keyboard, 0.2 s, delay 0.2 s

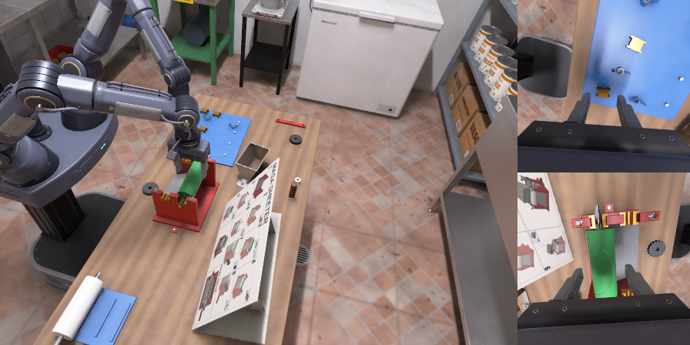R -143 772 701, 0 100 0, -97 0 23, 70. L -217 850 988, 0 100 0, 100 0 -8, 44. Base. Camera 933, 6 73 68, 100 -8 0

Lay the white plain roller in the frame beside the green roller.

R> a16 r1 s25
